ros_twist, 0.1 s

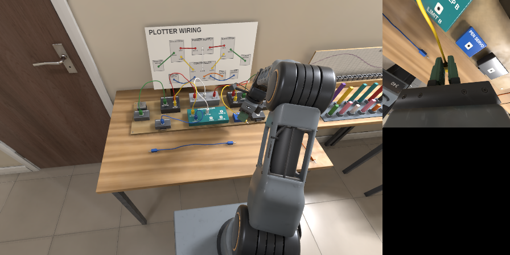R 527 -127 87, -4 24 -97, 78 -60 -18, 11. Base. Head -7 52. Camera 15 158 692, 62 -7 -78, -11 -99 0

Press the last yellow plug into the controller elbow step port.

twist: {linear: {x: 0.017, y: 0.067, z: 0.042}, angular: {x: 1.05, y: -0.40, z: -0.23}}
gripper: {position: 0.000}
cmd_vel: {linear: {x: 0.000, y: 0.000}, angular: {z: 0.00}}
head: {pan: 0.00, tilt: 0.00}
